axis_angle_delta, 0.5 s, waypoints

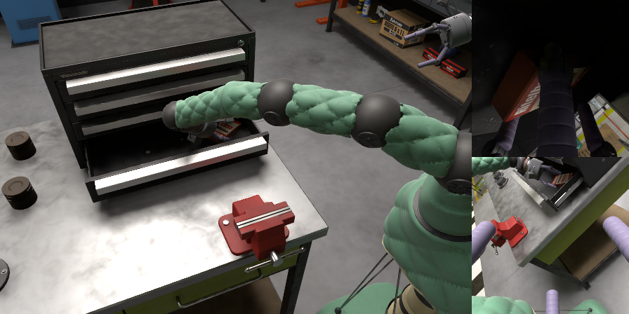R 460 -67 347, 28 89 -37, 95 -32 -6, 102. L 633 461 70, 36 -65 -67, 92 13 37, 70. Camera -266 775 856, 67 -27 -69, -38 -93 0

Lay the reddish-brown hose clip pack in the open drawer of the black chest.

right position: 0.0 0.0 0.0; rotation: 0.73 -0.68 0.06 0.1
left position: 0.2 -0.5 -0.8; rotation: 0.42 -0.43 0.80 0.1; gripper: 8.3
